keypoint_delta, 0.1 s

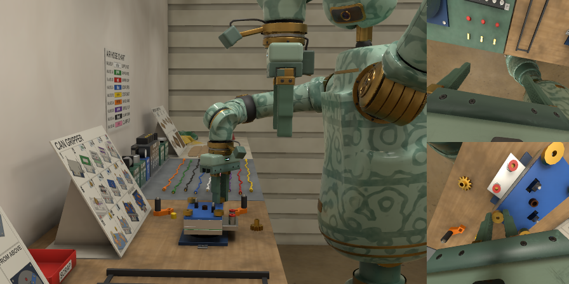R 19 296 1221, 0 100 0, -67 0 -74, 22. L 106 59 721, 0 100 0, 8 0 100, 110. Base. Camera 384, 0 12 99, 100 0 0

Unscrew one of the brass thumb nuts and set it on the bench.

R500498499475501488520501512 L500500499 B500500500
